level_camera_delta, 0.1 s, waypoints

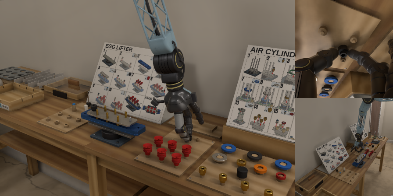R 142 567 1097, 26 96 -4, 33 -5 94, 20, tips 0 -24 175, 30 100 175, 0 19 177, -30 99 175. Base. Camera 1381, 0 36 93, 100 1 0

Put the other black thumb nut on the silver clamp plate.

R500489500500500500482t500505498i500497501m500494498r500497501 B500500500
